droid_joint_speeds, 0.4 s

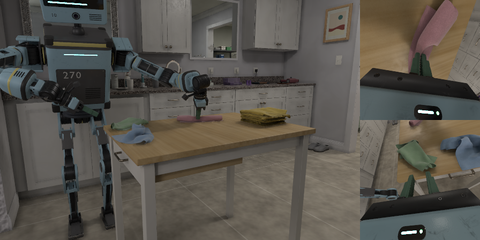R joints 103 38 -105 108 114 -20 130, 437 10 844, 0 85 -53, 100 0 0, 30. L joints 78 45 -39 53 47 -111 65, 501 543 791, -37 13 -92, -86 32 40, 4. Torso joints 406. Base. Camera 1630 -150 1017, -87 45 -18, 46 89 -1

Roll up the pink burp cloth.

[0.00, 0.00, 0.00, 0.00, 0.00, 0.00, 0.00, 0.73, 0.04, -0.05, -0.03, -0.09, -0.03, 0.01, -0.01, 1.00, 0.000, 0.000, 0.000, 0.000]
